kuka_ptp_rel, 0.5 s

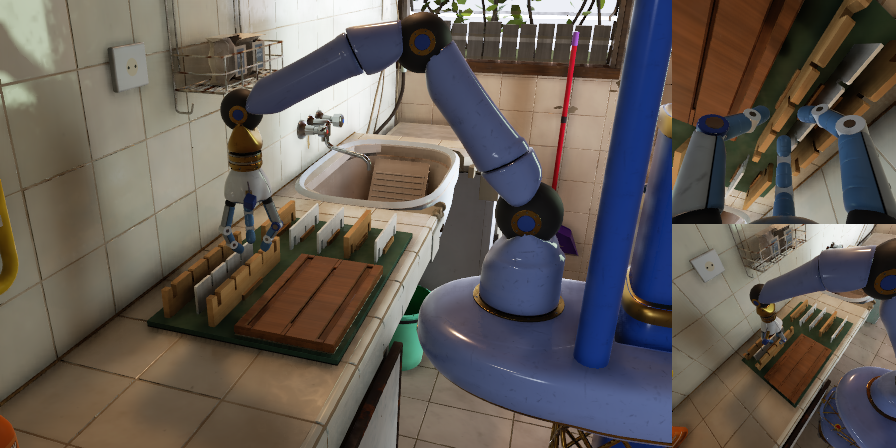R joints 1 30 16 88 -9 64 17, 551 84 111, -1 -1 -100, 100 0 -1, 37, tips 0 -27 146, 23 13 146, -23 13 146. Torso joints 523. Base. Camera 46 1035 592, 31 -87 -38, -94 -33 0

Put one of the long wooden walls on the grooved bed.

PTP_REL {A1 -2.27, A2 3.06, A3 -0.22, A4 -2.01, A5 -0.77, A6 -0.95, A7 2.16}
GRIP(36.8)
